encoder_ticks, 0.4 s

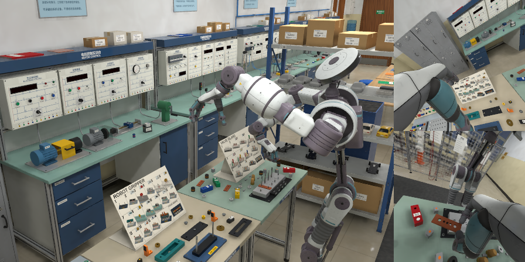R joints 92 56 -112 115 112 -74 -96, 393 -230 116, -7 -11 -99, -84 54 0, 11, tips 24 35 134, 26 77 136, 9 56 80. L joints 24 100 14 101 97 -80 13, 531 598 644, 0 0 -100, -100 0 0, 119, tips 21 14 152, 30 -130 154, 6 -130 154. Torso joints 557. Base. Camera -56 2101 1169, 37 -86 -34, -92 -40 0
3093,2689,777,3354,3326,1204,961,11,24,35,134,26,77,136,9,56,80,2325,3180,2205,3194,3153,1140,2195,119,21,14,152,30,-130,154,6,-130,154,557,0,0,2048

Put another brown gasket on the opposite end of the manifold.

3096,2737,787,3402,3341,1363,1185,0,25,48,128,28,65,129,9,56,79,2321,3182,2204,3194,3154,1143,2195,119,21,14,152,30,-130,154,6,-130,154,558,0,0,2048
